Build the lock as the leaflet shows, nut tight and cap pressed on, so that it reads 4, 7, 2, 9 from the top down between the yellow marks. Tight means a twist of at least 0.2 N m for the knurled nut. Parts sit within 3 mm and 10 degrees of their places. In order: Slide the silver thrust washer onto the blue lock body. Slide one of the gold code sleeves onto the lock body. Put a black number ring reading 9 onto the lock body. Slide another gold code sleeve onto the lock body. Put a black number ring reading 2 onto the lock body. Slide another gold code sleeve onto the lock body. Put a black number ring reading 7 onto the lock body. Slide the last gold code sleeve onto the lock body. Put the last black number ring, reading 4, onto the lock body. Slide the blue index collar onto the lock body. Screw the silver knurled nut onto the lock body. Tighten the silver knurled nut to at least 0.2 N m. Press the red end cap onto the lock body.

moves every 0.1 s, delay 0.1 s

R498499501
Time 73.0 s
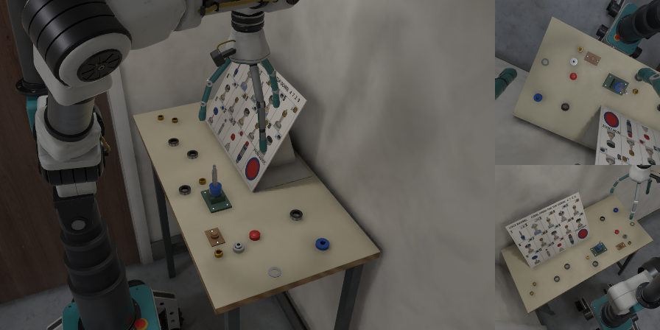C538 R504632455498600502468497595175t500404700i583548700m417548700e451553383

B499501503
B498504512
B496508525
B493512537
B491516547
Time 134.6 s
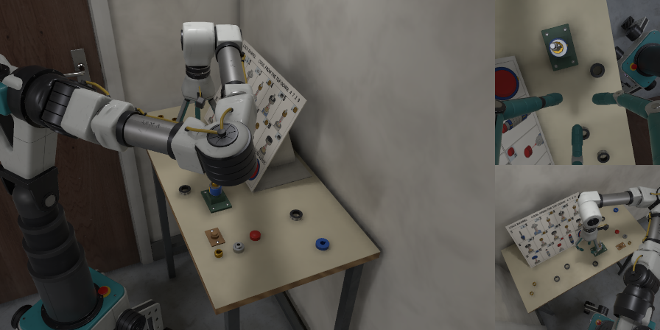C538 R470684514493600501408493539046t500470700i525515699m474514699e495635432

R472512549500506499500e520542573
R471513548500505499500e514521566
R470513547500505499500e510506560
R471512546500505499500e507496555
R471511545500505499500e504489552
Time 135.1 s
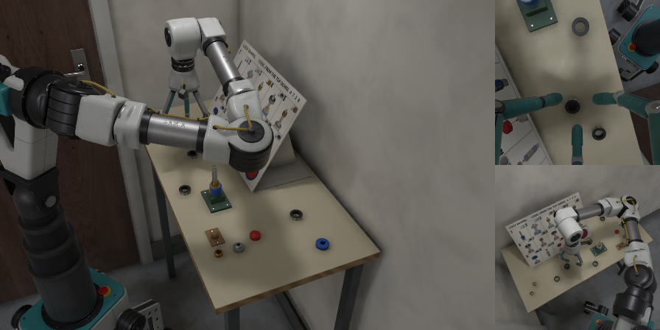C538 R458690535495600501411495546046t500470700i525515699m474514699e501646463

R471512546500505499500e501490553
R471513546500505499500e498491553
R472518545500504499500e495495549
R475522540
R483530528500501499500
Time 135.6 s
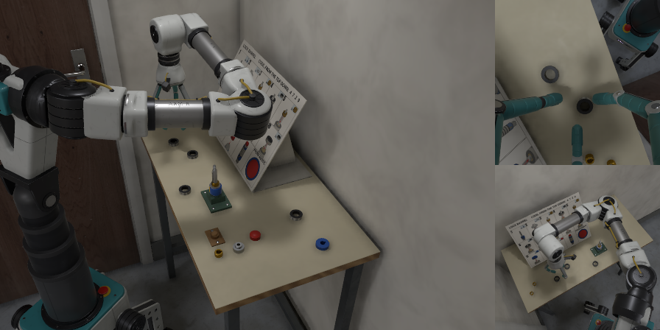C538 R448696552496600500414496552046t500470700i525515699m474514699e501643483

R491536515
R496532505
R498522500
R498511499
hold
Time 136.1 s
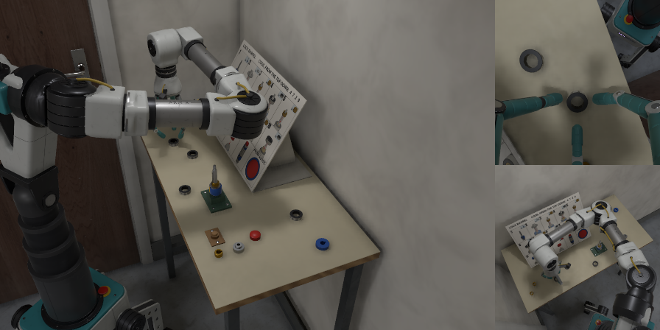C538 R445708557497600500415497552046t500470700i525515699m474514699e499648490

hold
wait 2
R499500500
R499502500
R499504501500500499500
R499505501
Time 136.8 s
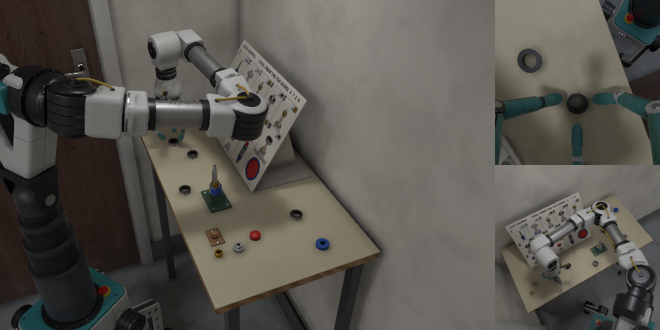C538 R445709558497600501415497552046t500470700i525515699m474514699e499649490

R499506501
R499506501
R499506500
R499506500
R499506500
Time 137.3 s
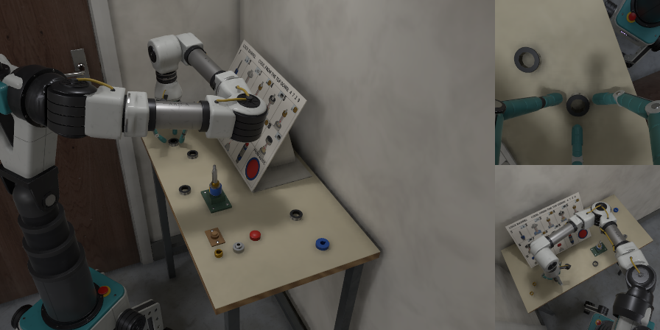C538 R445712558497600500415497552046t500470700i525515699m474514699e498650490

R499506500
R498505500
R498504499
R498503499
hold
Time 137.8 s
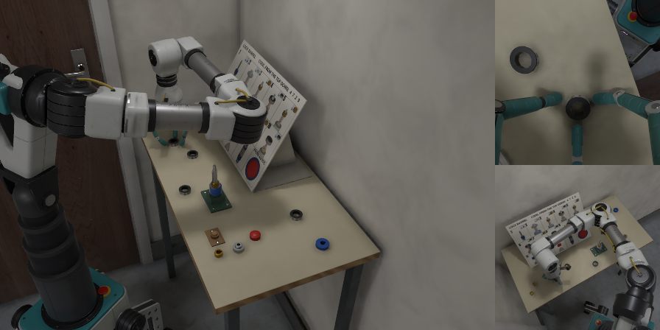C538 R445715558497600500415497552046t500470700i525515699m474514699e498651490

R499501500
R499500500
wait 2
Rt500505500i497498500m504498500
hold
Rt500505500i497498501
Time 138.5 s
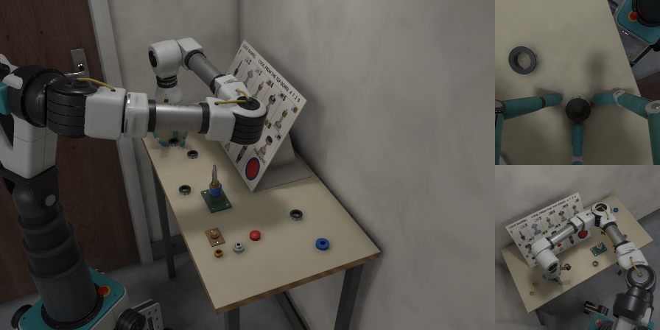C538 R445716558497600500415498552044t500471700i524515699m475514699e498651490

Rt500505500i497498501m504498501
Rt500505500i496497500m504498500
Rt500505500i495497500m504498500
Rt500505500i495497500m505497500
Rt500504499i495497499m505497499
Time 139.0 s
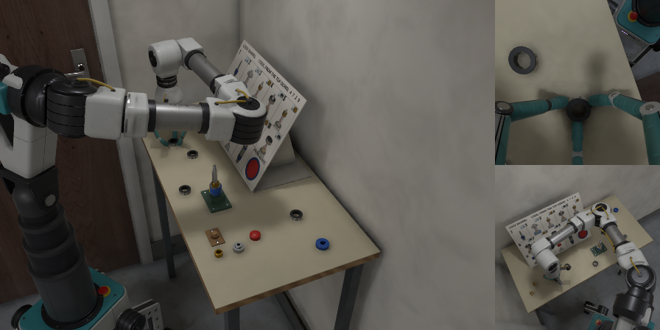C538 R445715558497600500415497552031t500480700i520512700m481511700e498651490

Rt500509496i487492495m513493495
Rt500515494i479488492m520488492
Rt500516494i478488491m521488491
Rt500515495m521488492
hold
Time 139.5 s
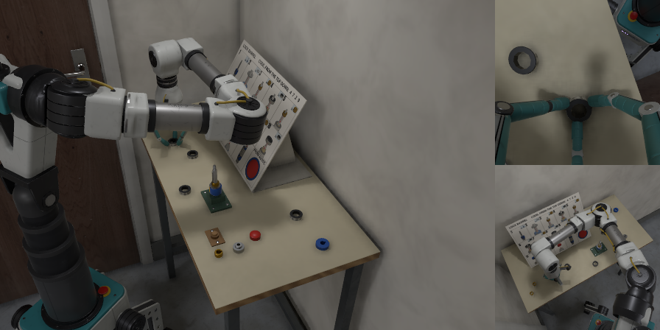C538 R445716558497600500415497552027t500482698i519511699m482510699e498651489

Ri479488492m521489492
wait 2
R499494499
R499487498
R501476496
R503469492e505484492
R508469482500499500500
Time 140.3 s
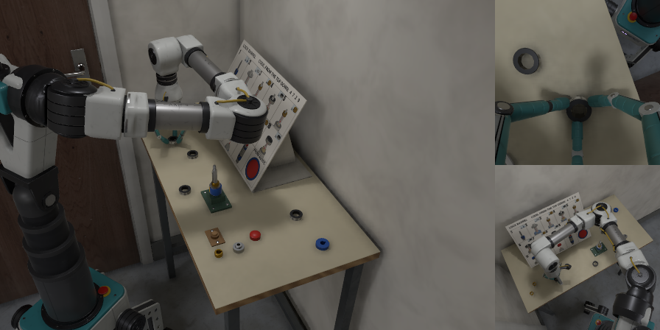C538 R446711557497600501415497552027t500482698i519511699m482510699e499649489

R514473472500497500500
R518477464500495500500t500514496m522489492
R520479461500495499500
R520481461500495499500
R520482462499495500500
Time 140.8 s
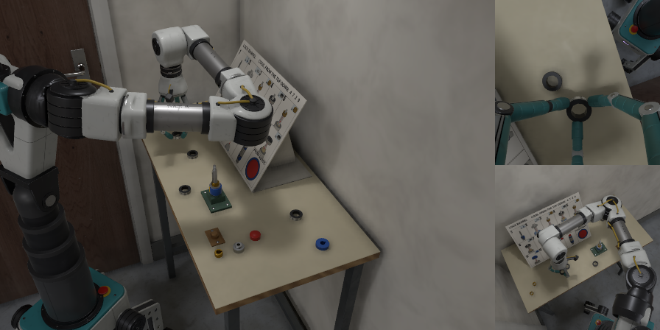C538 R452701546497600501412497548027t500482698i519511699m482510699e502643476

R519482462499495500500
R519482462499495500500
R519482462500495500500
R519482461499495500500i478489492m522489491
R519481461499495500500
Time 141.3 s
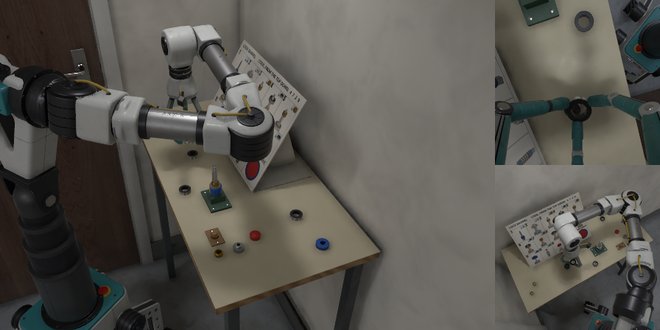C538 R461694530497600501409497541027t500482698i519511699m482510699e501638454

R519481460499495500500
R519480460500495500500
R519481460500495499500
R520483461500496499500
R521487460499495500500
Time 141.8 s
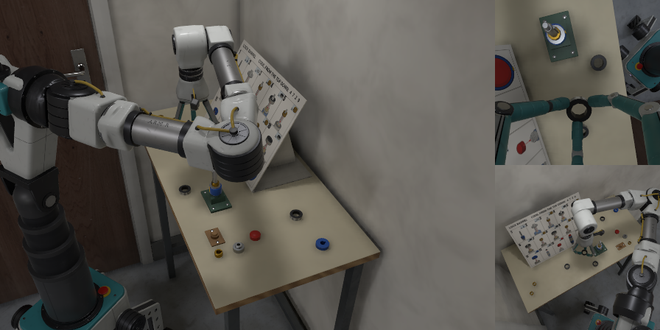C538 R470686514497600501406497534027t500482698i519511699m482510699e494631430

R522491460499495500500
R521494459499496500500e464489448
R520496462
R517498467
R511502477
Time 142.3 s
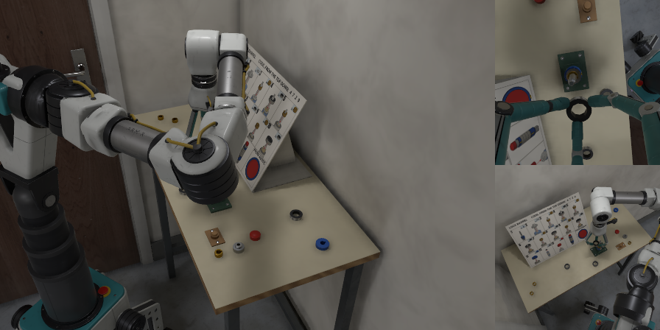C538 R480683495497600500404497529027t500482698i519511699m482510699e479625406

R505504488t500513496m523490491
R501504495
hold
hold
hold
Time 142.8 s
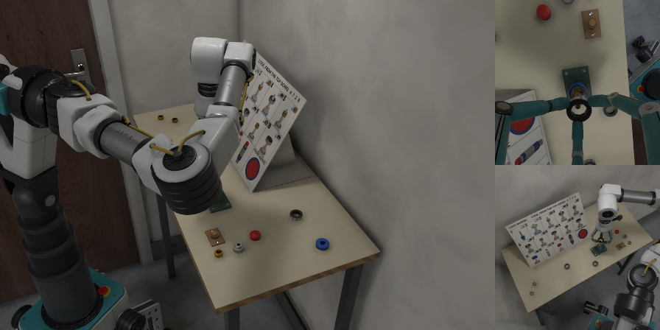C538 R483684491497600500404498528027t500482698i519511699m482510699e475625402

Ri477490492
R498500500
R499501501501500500500
R499502501501500501500
R500503501501500502500
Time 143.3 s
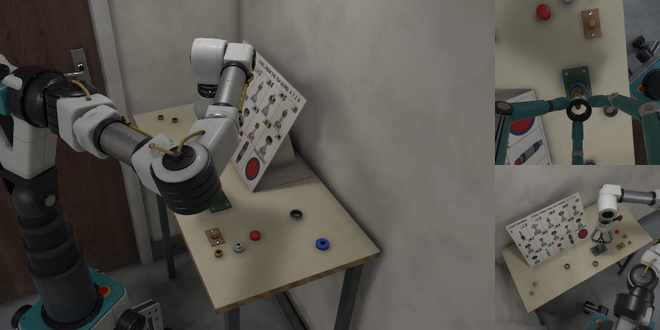C538 R483685491497600500404497529027t500482698i519511699m482510699e475625402

R499504501
R499505501501500501500
R499506501501500501500
R498506500
R498506500
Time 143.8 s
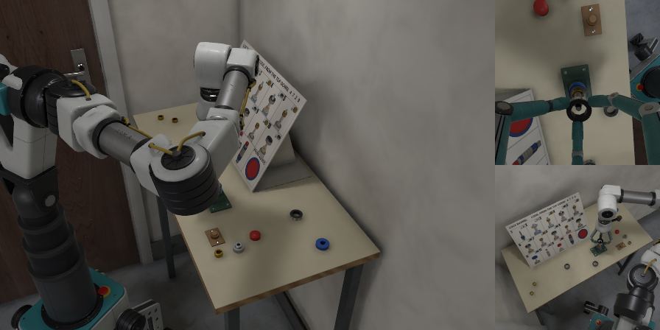C538 R483687491495600501404495528027t500482698i519511699m482510699e475625402

R498506500
R498506500
R499506500
R499506500
R499506499
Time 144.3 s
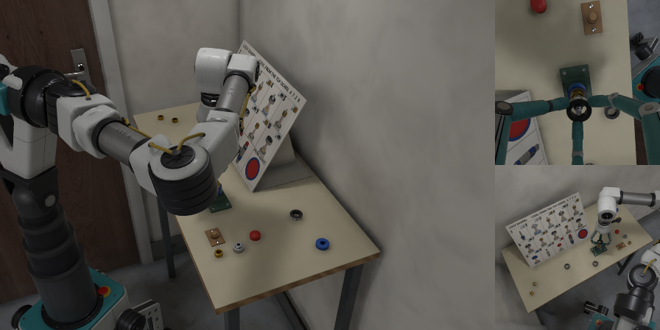C538 R483691491495600501404495528027t500482698i519511699m482510699e474624401

R498505499
R498505500
R498505500
R499506500
R499506500
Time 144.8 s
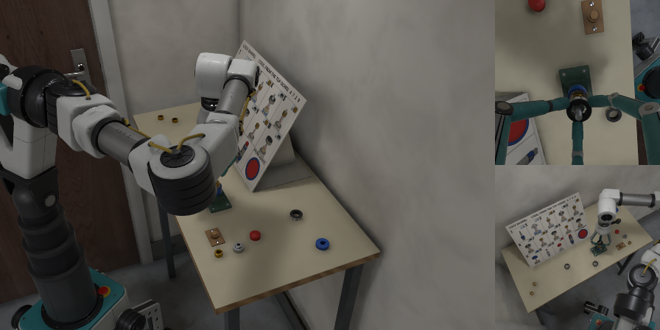C538 R483693491495600501404495528027t500482698i519511699m482510699e474624401

R498506500
R498505500
R499505500
R499505500
R499505500
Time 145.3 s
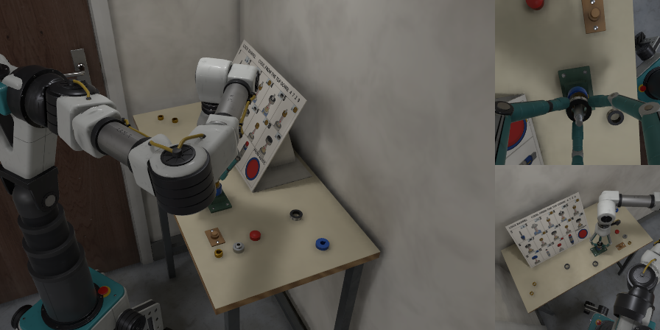C538 R483697491495600501404495528027t500482698i519511699m482510699e474624401

R499505500
R498504500
R498503500
hold
hold
